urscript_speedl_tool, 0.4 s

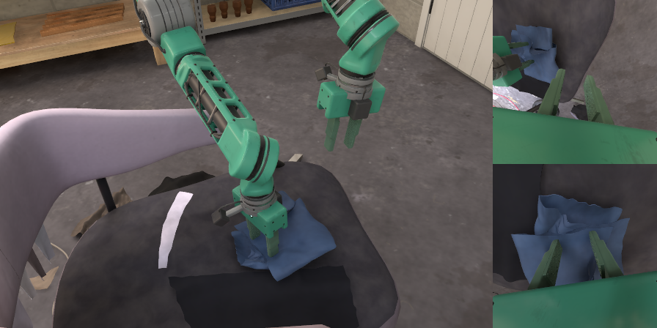R -9 705 557, 4 100 1, -61 1 80, 49. L 150 540 664, -13 99 -5, 94 14 32, 34. Base. Camera 1171, -4 65 76, 100 7 0

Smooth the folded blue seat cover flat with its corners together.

speedl(in_tool([-0.002, 0.000, -0.019, 0.00, 0.00, 0.00]), a=5) # right
rq_move(131) # right
speedl(in_tool([0.000, 0.000, 0.000, 0.00, 0.00, 0.00]), a=5) # left
rq_move(172) # left
set_base([0.000, 0.000, 0.000])
